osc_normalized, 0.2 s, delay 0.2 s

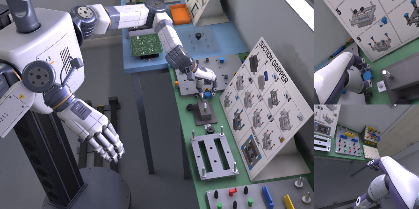R 478 -262 1129, 0 0 -100, 100 0 0, 96, tips 15 -12 123, 21 106 124, 4 106 125, -13 107 122, -28 104 102. L 523 344 842, 1 0 -100, -77 -64 -1, 12, tips 15 -33 124, 25 -61 125, 6 -60 124, -10 -40 61, -21 -40 55. Base. Camera 934 -709 1754, -40 65 -64, 89 45 -10

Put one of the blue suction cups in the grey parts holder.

[0.000, 0.000, 0.000, 0.000, 0.000, 0.000, -1.00, 0.000, 0.000, 0.000, 0.000, 0.000, 0.000, 0.000, 0.000, 0.000, 0.000, 0.000, 0.000, 0.000, 0.000, 0.000, 0.000, 0.000, 0.018, 0.000, 0.000, 0.000, 1.00, -0.005, 0.014, 0.010, -0.005, -0.008, 0.002, -0.005, -0.009, 0.002, 0.001, 0.000, -0.009, -0.003, -0.007, -0.011, 0.000, 0.000, 0.000]
